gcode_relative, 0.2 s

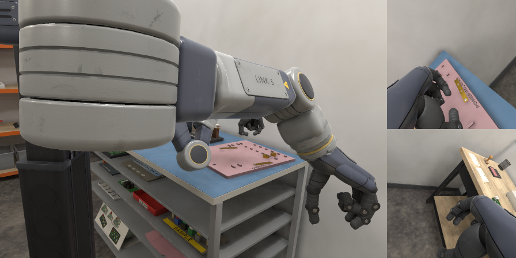R 492 -241 175, 1 0 -100, 100 0 1, 49, tips 15 14 125, 24 79 126, 6 78 125, -10 40 66, -21 40 60. L 455 352 148, 0 0 -100, -90 -43 0, 13, tips 17 -27 106, 17 -67 108, 7 -43 74, -10 -40 66, -21 -39 59. Base. Camera 251 -658 428, -2 97 -25, 100 3 4

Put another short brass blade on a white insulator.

T1 G91 G1 X0.0 Y0.0 Z0.0 A0.0 B0.0 C0.0 S49.2
T2 G91 G1 X-10.3 Y35.6 Z-14.4 A-0.2 B0.0 C13.8 S12.6
